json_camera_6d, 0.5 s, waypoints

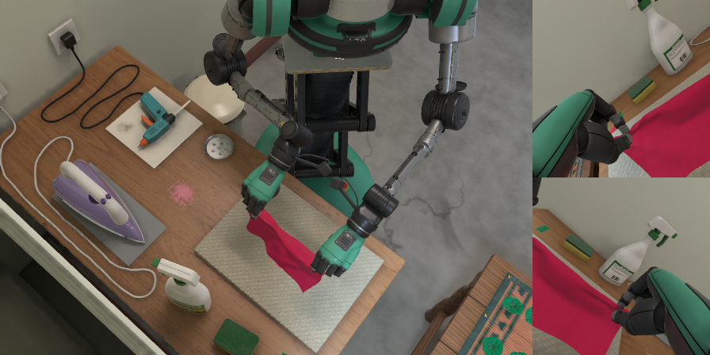R -25 88 1236, -29 65 70, -51 52 -69, 0, tips 15 43 124, 16 56 124, 7 45 63, -10 43 56, -22 42 51. L 124 215 1185, -28 65 71, 62 -44 65, 0, tips 17 -41 123, 19 -54 124, 7 -45 63, -10 -43 56, -22 -42 51. Camera 1260, 5 -44 -90
{"right": {"position": [-0.025, 0.088, 1.236], "rotation": [0.814, 0.553, -0.179, -0.505, 0.519, -0.689], "gripper": 0.000, "thumb": [0.015, 0.043, 0.124], "index": [0.016, 0.056, 0.124], "middle": [0.007, 0.045, 0.063], "ring": [-0.010, 0.043, 0.056], "little": [-0.022, 0.042, 0.051]}, "left": {"position": [0.124, 0.215, 1.185], "rotation": [-0.734, -0.621, 0.275, 0.618, -0.442, 0.650], "gripper": 0.000, "thumb": [0.017, -0.041, 0.123], "index": [0.019, -0.054, 0.124], "middle": [0.007, -0.045, 0.063], "ring": [-0.010, -0.043, 0.056], "little": [-0.022, -0.042, 0.051]}}

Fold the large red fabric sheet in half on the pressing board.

{"right": {"position": [-0.079, 0.136, 1.198], "rotation": [0.802, 0.576, -0.162, -0.415, 0.340, -0.844], "gripper": 0.000, "thumb": [0.017, 0.063, 0.116], "index": [0.019, 0.041, 0.118], "middle": [0.007, 0.045, 0.063], "ring": [-0.011, 0.042, 0.056], "little": [-0.021, 0.041, 0.051]}, "left": {"position": [0.071, 0.264, 1.145], "rotation": [-0.739, -0.613, 0.281, 0.525, -0.262, 0.810], "gripper": 0.000, "thumb": [0.017, -0.054, 0.117], "index": [0.019, -0.040, 0.118], "middle": [0.007, -0.045, 0.063], "ring": [-0.010, -0.042, 0.057], "little": [-0.021, -0.041, 0.052]}}
